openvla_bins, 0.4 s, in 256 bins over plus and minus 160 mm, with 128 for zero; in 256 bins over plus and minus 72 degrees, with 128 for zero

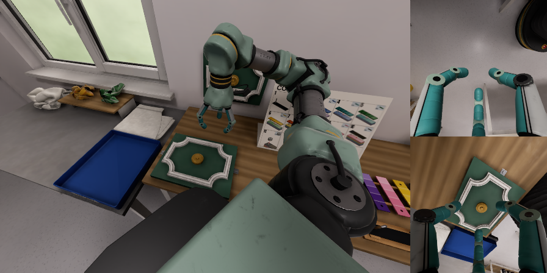R 42 -48 497, -1 67 74, -29 71 -65, 72, tips 0 -45 146, 38 22 146, -38 22 147. L -689 316 345, 0 68 74, 99 -9 8, 45, tips 0 30 147, 26 -15 146, -26 -15 146. Base. Head -39 47. Camera 542, 0 -68 -73

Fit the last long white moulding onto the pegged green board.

129 129 127 128 128 128 134 128 128 128 128 128 128 128 128 128 128 128 128 128 128 128 81 128 128 128 128 128 128 128 128 128 128 128 128 128 128
